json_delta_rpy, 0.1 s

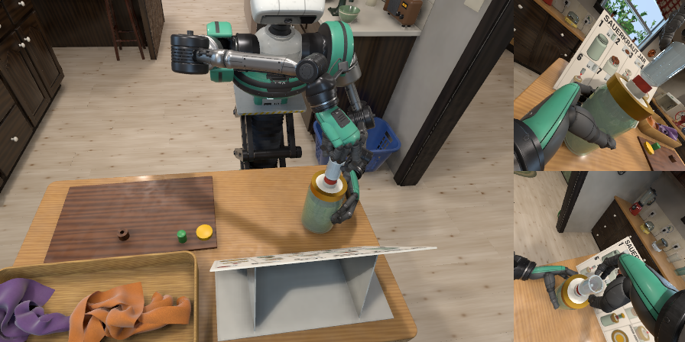R 584 37 263, 0 0 -100, 80 61 0, 41, tips 15 19 124, 24 76 125, 6 75 125, -10 40 65, -21 39 58. L 583 49 90, 28 -94 -20, -96 -28 -1, 93, tips 15 8 124, 20 -100 126, 4 -99 126, -13 -98 123, -28 -94 107. Base. Camera 1069 -250 760, -67 14 -73, 15 99 5

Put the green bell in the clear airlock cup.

{"right": {"position": {"x": 1.0, "y": -18.9, "z": 6.6}, "rotation": {"roll": 0.0, "pitch": 0.1, "yaw": -1.2}, "grip": 0.35, "index": {"index_x": 0.0, "index_y": -1.8, "index_z": 0.0}, "middle": {"middle_x": 0.0, "middle_y": -1.9, "middle_z": 0.0}}, "left": {"grip": 0.81}}
